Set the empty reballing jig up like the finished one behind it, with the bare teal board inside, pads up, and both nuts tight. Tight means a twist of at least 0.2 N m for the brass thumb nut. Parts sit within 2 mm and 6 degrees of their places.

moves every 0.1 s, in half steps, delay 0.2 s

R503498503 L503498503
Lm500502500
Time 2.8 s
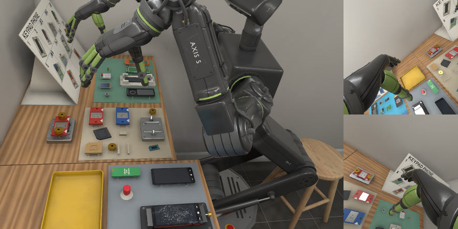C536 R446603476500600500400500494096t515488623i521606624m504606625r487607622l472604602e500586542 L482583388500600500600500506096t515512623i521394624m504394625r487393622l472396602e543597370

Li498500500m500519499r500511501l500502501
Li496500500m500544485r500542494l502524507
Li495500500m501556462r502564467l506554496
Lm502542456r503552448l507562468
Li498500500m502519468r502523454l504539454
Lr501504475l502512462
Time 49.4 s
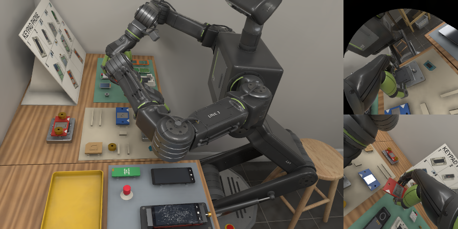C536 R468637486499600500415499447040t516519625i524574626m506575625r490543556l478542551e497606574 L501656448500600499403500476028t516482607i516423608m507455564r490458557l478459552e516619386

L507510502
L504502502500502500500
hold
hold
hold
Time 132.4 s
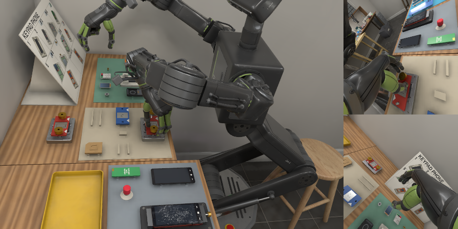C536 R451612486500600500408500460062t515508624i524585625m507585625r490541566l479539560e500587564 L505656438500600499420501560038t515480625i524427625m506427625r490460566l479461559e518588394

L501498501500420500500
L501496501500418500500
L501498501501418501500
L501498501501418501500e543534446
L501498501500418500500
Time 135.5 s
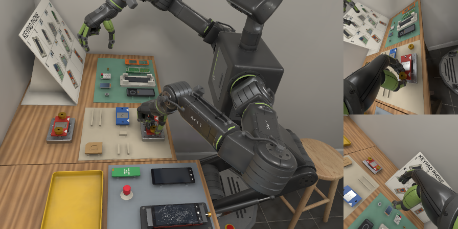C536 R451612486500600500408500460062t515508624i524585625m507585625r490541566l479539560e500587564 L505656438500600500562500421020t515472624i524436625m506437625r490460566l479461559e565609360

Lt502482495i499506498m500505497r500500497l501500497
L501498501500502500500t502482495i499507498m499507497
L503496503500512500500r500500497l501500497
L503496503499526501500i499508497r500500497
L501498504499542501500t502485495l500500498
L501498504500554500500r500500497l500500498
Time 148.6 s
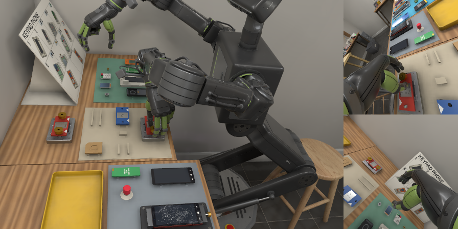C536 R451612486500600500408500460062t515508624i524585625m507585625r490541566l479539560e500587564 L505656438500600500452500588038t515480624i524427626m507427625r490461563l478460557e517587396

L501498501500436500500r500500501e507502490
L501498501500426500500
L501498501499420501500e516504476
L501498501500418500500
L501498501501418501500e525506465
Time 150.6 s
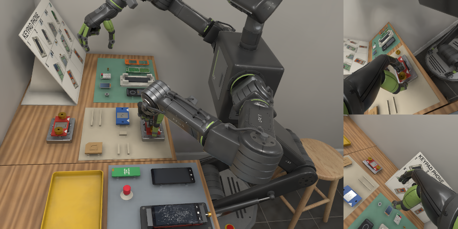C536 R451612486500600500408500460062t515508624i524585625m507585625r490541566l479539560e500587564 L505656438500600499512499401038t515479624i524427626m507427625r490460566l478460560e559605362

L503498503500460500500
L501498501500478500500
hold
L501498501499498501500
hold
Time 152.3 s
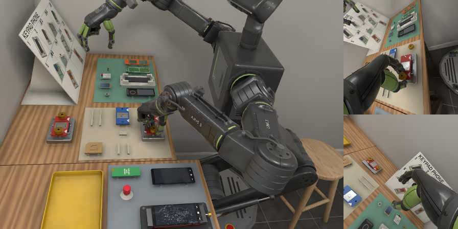C536 R451612486500600500408500460062t515508624i524585625m507585625r490541566l479539560e500587564 L505656438500600500562500421024t515474624i524435626m507434625r490460566l478460560e565608360

L501498501500508500500t500496499i499505499m500502499
L504498502500520500500t501489497i498508498m499504498r500500497l501500498
L504498502500534500500t501482495i498510497m499506497
L503498500500548500500t501485496r500500497l501500497
L501498501500560500500t501485496m500507497r500500497
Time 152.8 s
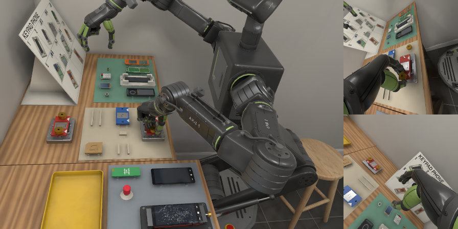C536 R451612486500600500408500460062t515508624i524585625m507585625r490541566l479539560e500587564 L505656438500600500553500415019t516471624i524438626m506437625r490460565l479460559e565608360

L503498503499566499500t501485495i498511496r500500497l500500498
L503498503500568500500r500500497l500500498
L503498503500568500500r500500497l500500498
L501498501500570500500
L501498501500570500500i499509497r500499497l500499498e441480528
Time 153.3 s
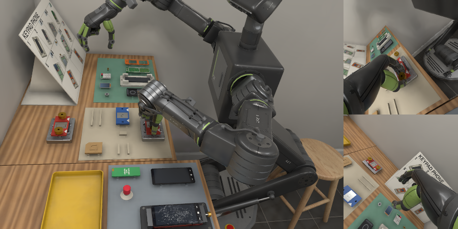C536 R451612486500600500408500460062t515508624i524585625m507585625r490541566l479539560e500587564 L505656439501600500505500400018t515471624i523439626m506438625r490460561l479460555e556605362

L503498503500570500500
L503496503499568501500
L503498503500570500500r499499499l500499498
L503498503500570500500e445486535
L504496502500568500500
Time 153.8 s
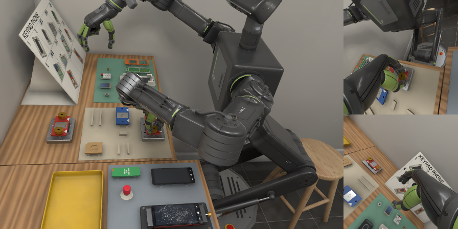C536 R451612486500600500408500460062t515508624i524585625m507585625r490541566l479539560e500587564 L505656439500600500437500423018t515471624i524439625m506438625r491459557l479459553e540602370

L504498502497568500500t501483495r500499499
L504498502497568500500e455492540
L503496503500570500500
L504496502500570500500
L504496502500570500500e468492536
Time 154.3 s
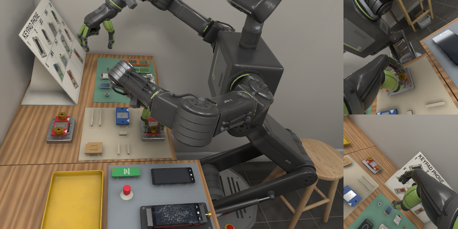C536 R451612486500600500408500460062t515508624i524585625m507585625r490541566l479539560e500587565 L505656438500600500403500477018t515472624i524440625m506439625r490458556l478458551e527599379

L504496502499568501500
L504496502499570501500e478478535
L504496502499570501500e482466536
L504496502499570501500e490456537
L504496502500566500500e494466528
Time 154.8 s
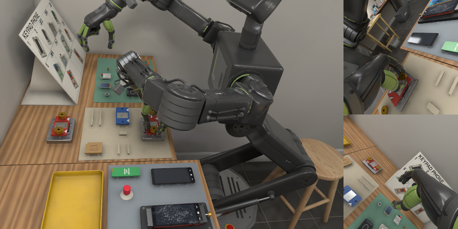C536 R451612486500600500408500460062t515508624i524585625m507585625r490541566l479539560e500587564 L505656438500600500409500542018t516472624i524439625m506439625r490458556l478458551e519597388

L503496500500562500500
L503498500499554501500e497488514
L503498500499542501500e502476514
L503496500499528501500
Le504486504
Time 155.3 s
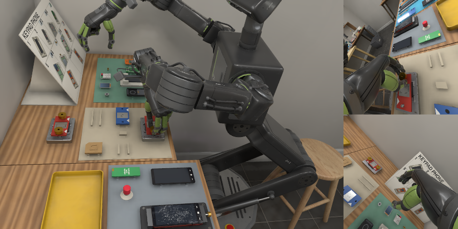C536 R451612486500600500408500460062t515508624i524585625m507585625r490541566l479539560e500587564 L505656438500600499446501584018t516472624i524439625m506439625r490458556l478458551e517590395

Lt498483495m500504498r500499499
hold
hold
L504498499t500491498i499504499m500503499
Lt501500500i499500500m500501500r500501500
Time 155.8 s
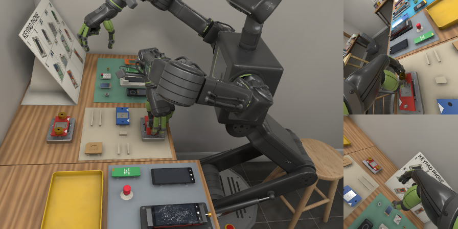C536 R451612486500600500408500460062t515508624i524585625m507585625r490541566l479539560e500587564 L505656438500600499453501588018t515472624i524439625m506439625r490457556l478458551e517587397

Lt501502500i500498500m500498500
Lt500504500i500496500m500496500
Lt499508500i500488500m500489500r500501502l500501501
Lt499508500i500489500r500501503l501503503
Lt499504500i500493500r500501507l500502505
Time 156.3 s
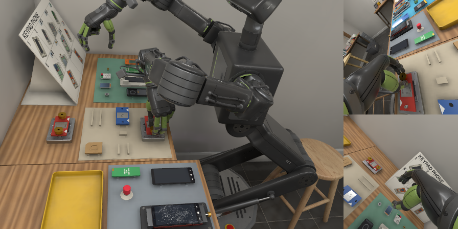C536 R451612486500600500408500460062t515508624i524585625m507585625r490541566l479539560e500587564 L505656438500600499453501588025t516476624i524436626m506436625r490458556l478458551e517587396

Lt499500500l500501503
L501498501r500501504l500500502
Lt500498500r500500502l500499503
L501498501500492500500r500500502
L501498501500476500500r500500502
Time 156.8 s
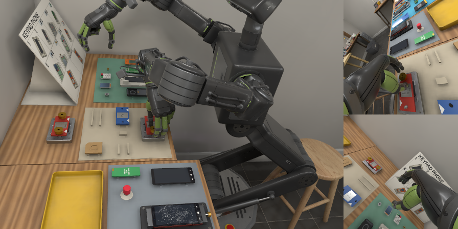C536 R451612486500600500408500460062t515508624i524585625m507585625r490541566l479539560e500587564 L505656438500600499453501588038t515480624i524427626m506427625r490460563l478461556e517587396

L501500501500458500500r500500502l501500501
L501498501501442501500l501501502e505502490
L501498501501432501500l500501501
L501498501500424500500l500501501
L501498501500418500500e518506475
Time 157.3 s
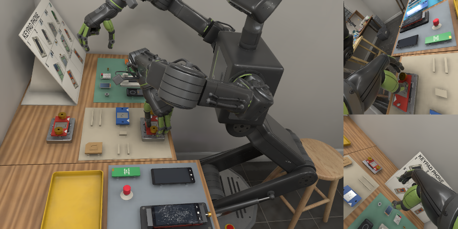C536 R451612486500600500408500460062t515508624i524585625m507585625r490541566l479539560e500587564 L505656438500600499425500566037t515479624i524427626m506427625r490460566l479461559e518587395

L501498501500418500500
L501498501500418500500e529506464
L503498500500418500500
L501496501500420503500e540524449
L501496501500420503500e543536443
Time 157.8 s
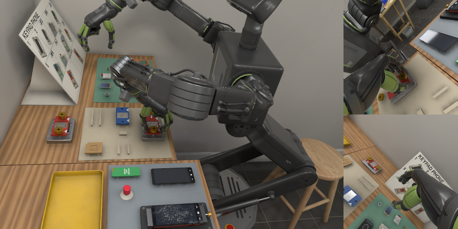C536 R451612486500600500408500460062t515508624i524585625m507585625r490541566l479539560e500587564 L505656439501600499400500494037t515479624i524427626m506427625r490460566l479461560e523589388

L501498501500420500500
L501498501500418500500
L501498501501418501500
L501498501501418501500
L501498501500418500500e568534458
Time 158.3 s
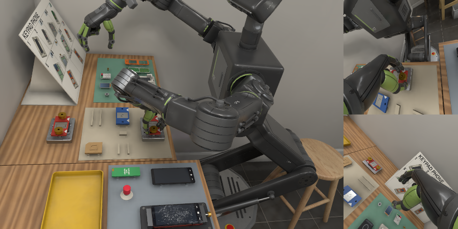C536 R451612486500600500408500460062t515508624i524585625m507585625r490541566l479539560e500587564 L505656439500600499433499426037t515479624i524427626m506427625r490460566l479461560e536596374

L501496501500418500500
L503496500500418500500
L503498500499418501500
L501498501499422501500
L501498504501426501500
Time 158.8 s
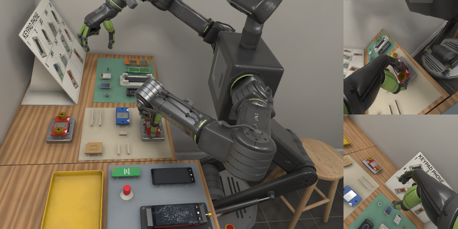C536 R451612486500600500408500460062t515508624i524585625m507585625r490541566l479539560e500587564 L505656438501600499505499400037t515479624i524427626m506427625r490460566l479461560e554604363

L501498504501436501500
L501498501500450500500
L501498501500468500500
L501496501500486500500
hold
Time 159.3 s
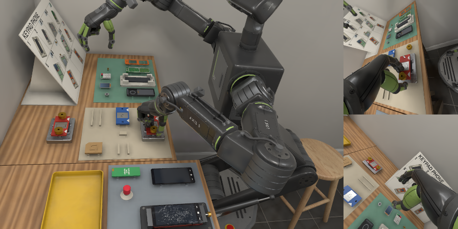C536 R451612486500600500408500460062t515508624i524585625m507585625r490541566l479539560e500587564 L505656438500600500559500419037t515479624i524427626m506427625r490460566l479461560e565609360

L501498501
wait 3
Lt500495500i500506500m500504500
hold
Lt500495500i500506500m500504500
Lt500496500i500506500m500504500
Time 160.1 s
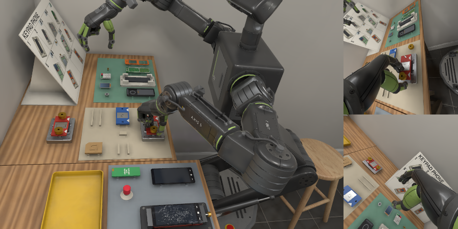C536 R451612486500600500408500460062t515508624i524585625m507585625r490541566l479539560e500587564 L505656438500600500562500421036t515479624i524428626m506428625r490460566l479461560e565609360

Lt500496500i500506500m500504500
Lt500496500i500506500m500504501
Lt500495500i500507499m500504500
Lt499500500i500501499m500505500
L501498501500502500500m500503499
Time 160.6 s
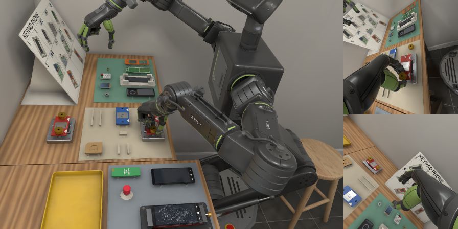C536 R451612486500600500408500460062t515508624i524585625m507585625r490541566l479539560e500587564 L505656438500600500562500421021t515472625i524437626m506435626r490460566l479461560e565609360

L503498500500512500500t500492498i499506499m500503499l500500499
L503498500500526500500t501485496i498509498m500505498r500500497l501500497
L501498501500540500500t501485496i498510498m500506498
L501498501500550500500t501485496i498510497m499507497
L501498501500558500500t501488496i498509497m499506497r500500497l501499497
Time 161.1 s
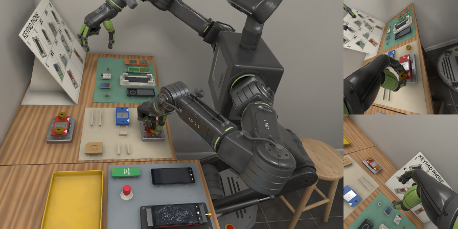C536 R451612486500600500408500460062t515508624i524585625m507585625r490541566l479539560e500587564 L505656438500600500550500413018t515470624i524438626m506436626r490460564l479461558e565609360

L501500501499564499500t501486496i498510497m500507497
L501500501499564499500t501485495m500507497r500500497e453478514
L501498501500564500500t501484495r500500497l500500498
L501498501500560500500t501485496l500500498
L504498502500556500500t500488497i499508497m500505498r499499497l500500498
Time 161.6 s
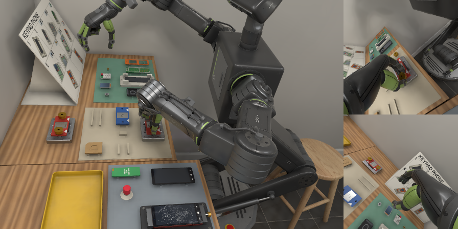C536 R451612486500600500408500460062t515508624i524585625m507585625r490541566l479539560e500587564 L505656438501600499496499400017t516470624i524439626m506437625r491460560l480460554e555605363

L503498503499546501500l500499498
L501498501499532501500e473488515
L501498501500518500500r500499499l500499499
hold
hold
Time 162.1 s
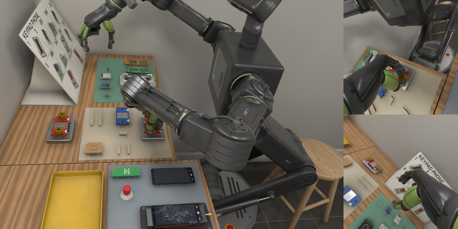C536 R451612486500600500408500460062t515508624i524585625m507585625r490541566l479539560e500587564 L505656438500600499455500410017t515470624i524439626m506437625r490459557l479459552e544602367

L501498501500512500500r500499499l500499499
L501498501500526500500
L501498501500540500500
L501496501500550500500e460488527
L503498503500558500500
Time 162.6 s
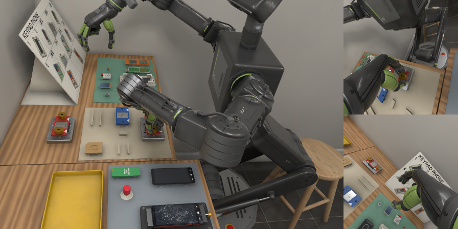C536 R451612486500600500408500460062t515508624i524585625m507585625r490541566l479539560e500586564 L505656438500600500443500418017t515470624i524439625m506437625r490458556l478458551e541602369

L503498503499562501500
L503498503499564501500
L503498503499564499500t502485496i498508498r499499500e456490538
L503498503499560499500t502483495m500506498
L503498503500556500500t502482494i498509497m500507497
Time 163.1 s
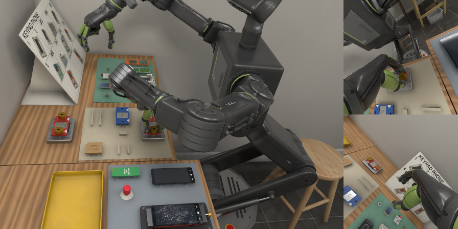C536 R451612486500600500408500460062t515508624i524585625m507585625r490541566l479539560e500587564 L505656438500600500408500462017t515471625i524440625m506437625r490458556l478458550e530600377

L504498502500544500500
L504498502500532500500e484492518
L503496503500518500500t500482494
hold
hold
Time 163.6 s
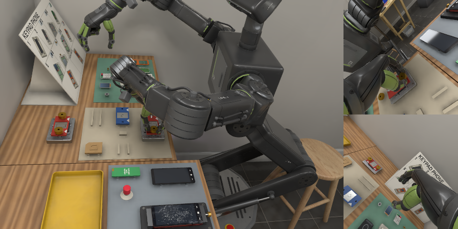C536 R451612486500600500408500460062t515508624i524585625m507585625r490541566l479539560e500587564 L505656438500600500400500503017t516471624i524440626m506438625r489457556l478458550e522598384

hold
L504498502499510501500
L503498500499522501500
L503496503500536500500
L503496503500546500500t500484496i499508498m500505499e484492524
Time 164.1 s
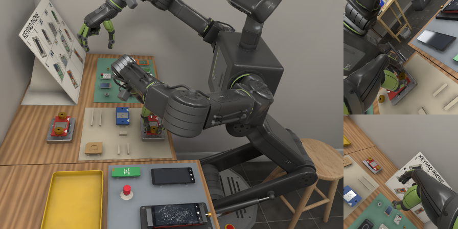C536 R451612486500600500408500460062t515508624i524585625m507585625r490541566l479539560e500587564 L505656438500600500400500510017t516471624i524440625m506438625r489457556l478458550e521598385

L503498503500554500500t500486496i499507498m500504499e486474529
L504498502500558500500t500484495e488470531
L504498502500558500500t500482494i498509497m499506497e492464529
L504498502499558501500t500481494
L504498502499556501500e492486518
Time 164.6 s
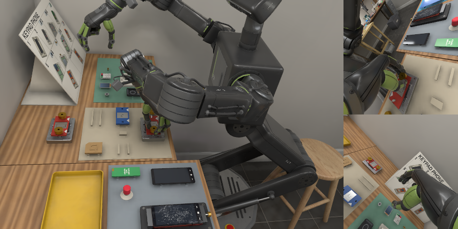C536 R451612486500600500408500460062t515508624i524585625m507585625r490541566l479539560e500587564 L505656438500600500416500554017t516471624i525440626m507438625r489457556l478458550e518594391

L504498502499552499500
L504498502500542500500e500484511
L506498500500530500500e507474510
L506498500500516500500
hold
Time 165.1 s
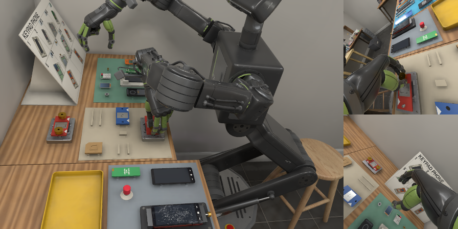C536 R451612486500600500408500460062t515508624i524585625m507585625r490541566l479539560e500587564 L505656438500600500449500586017t516471624i524439626m506438625r489457556l478458550e517589395

Lt498482494m500505498
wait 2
Lt498491497i499505498m500503499
Lt500501500i500501500m499500500
Lt500502500i500498500m500498500
Lt500504500i500496500m500495500
Lt499509500i501487499m500490500r500501502l500501501
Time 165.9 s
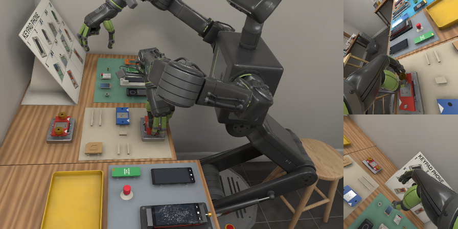C536 R451612486500600500408500460062t515508624i524585625m507585625r490541566l479539560e500587564 L505656438500600499453501588018t517472624i524439626m506438625r489457556l478458550e517587396

Lt498509500i499488500r500500504l501502505
Lt498505500i499492500m501494501r500501503l500502504
L500498500t498500500i499498500r500502506l501502506
Lm501499500
Lr500500503l501500504
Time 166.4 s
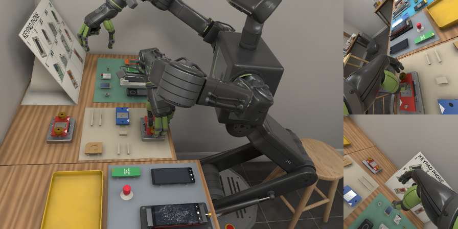C536 R451612486500600500408500460062t515508624i524585625m507585625r490541566l479539560e500587564 L505656438500600499453501588040t516482625i524426626m506428625r490458560l478460554e517587396

Lt500499500r500500502l500500502
Lr500500502
Ll500500501
L501498501500492500500r500500502
L501498501500476500500
L501498501500458500500e503498497
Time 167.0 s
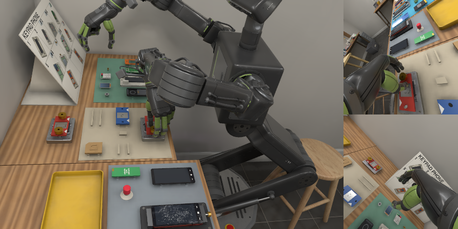C536 R451612486500600500408500460062t515508624i524585625m507585625r490541566l479539560e500587564 L505656438500600499452501588038t515480625i524427625m507427625r490460565l479461559e517587396

L501498501499444501500
L501498501499432501500
L503498500500422500500e513506476
L503498500501418501500
L503498503501418501500e524506467
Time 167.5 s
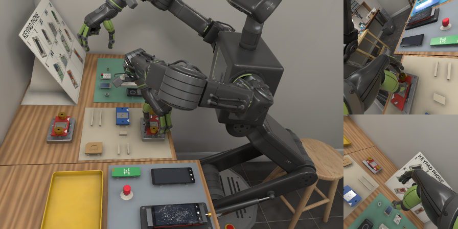C536 R451612486500600500408500460062t515508624i524585625m507585625r490541566l479539560e500587564 L505656438500600499416501554038t515480625i524427625m507427625r490459566l479461560e518588394

L503498503500418500500
L501498501500420500500
L500498500501418501500
L500498500501418501500e545532446
L500498500500418500500e550540445
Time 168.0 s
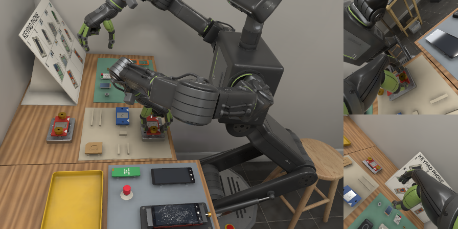C536 R451612486500600500408500460062t515508624i524585625m507585625r490541566l479539560e500587564 L505656439500600499402500479038t515480625i524427625m507427625r490459566l479461560e525590385

L501498501500418500500
L503496500499418501500
L503496500499418501500
L503498503501418501500
L501498501501418501500
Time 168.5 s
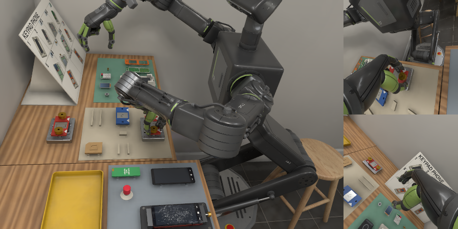C536 R451612486500600500408500460062t515508624i524585625m507585625r490541566l479539560e500587564 L505656438500600499445499416038t515480625i524427625m507427625r490459566l479461560e540598371

L501498501500418500500
L501498501500420500500
L501498501500422500500
L501496501500426500500
L501496501500436500500
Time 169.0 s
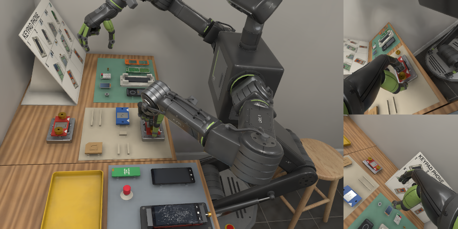C536 R451612486500600500408500460062t515508624i524585625m507585625r490541566l479539560e500587564 L505656438500600499520499402038t515480625i524427625m507427625r490459566l479461560e558605362

L501498501500450500500
L501498504500468500500
L501498504499486501500
L501498501
L501498501500500500500
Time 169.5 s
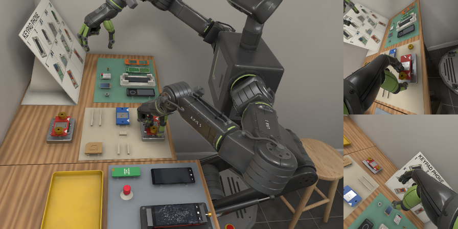C536 R451612486500600500408500460062t515508624i524585625m507585625r490541566l479539560e500587564 L505656438500600500561500421038t515480625i524427625m507427625r490459566l479461560e565609360

hold
L501498501
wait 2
Lt500495500i500505500m500504500
hold
Lt500495500i500505500m500504500
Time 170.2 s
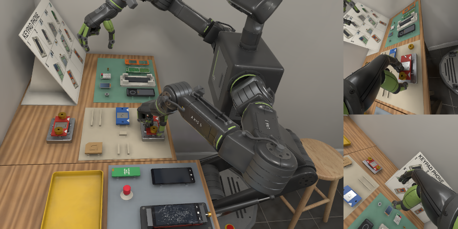C536 R451612486500600500408500460062t515508624i524585625m507585625r490541566l479539560e500587564 L505656438500600500562500421038t515480625i524427625m507427625r490459566l479461560e565609360

Lt500495500i500505500m500505500
Lt500495500i500505500
Lt500495500i500505500m500505500
Lt500495500i500505500m500505500
Lt499500500m500505500
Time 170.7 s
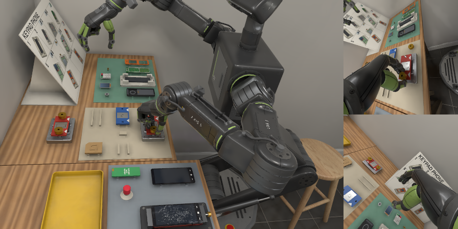C536 R451612486500600500408500460062t515508624i524585625m507585625r490541566l479539560e500587564 L505656438500600500562500421022t515472625i524435626m507434625r490459566l479461560e565609360

Lt500494498i499503499m500502499r500500499
Lt501487496i499505498m499504498r500500497l500500497
L503498500500502500500t502481494i498508497m499506496l501500497
L501498501500510500500m499507497r500500497
L501498501500518500500t501483495i499509497m500508497r500500497l501499498
L501496501500530500500l501500498
L501498504500540500500t500484495r500500497l500500498
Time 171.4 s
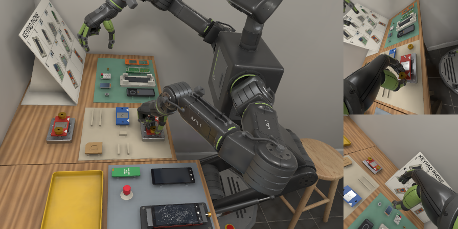C536 R451612486500600500408500460062t515508624i524585625m507585625r490541566l479539560e500587564 L505656438500600500559500419018t516469624i524437625m506436625r490460563l479461557e565609360

L501498504500546500500r500500497l500500498
L503498503500548500500
L503498503500550500500t498483495r500499497l500499498
L503498503500550500500
L503498503500548500500
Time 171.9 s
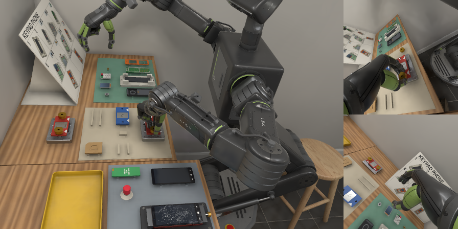C536 R451612486500600500408500460062t515508624i524585625m507585625r490541566l479539560e500587564 L505656438500600500526500403017t518469624i524438625m506437625r490460559l479460554e560607361

L503498503500542500500t496483495r500499498l500499499
L503498503500534500500
L503498503499526501500
L503498503500514500500t494483494m500505498r500499499l500499499e487488507
hold
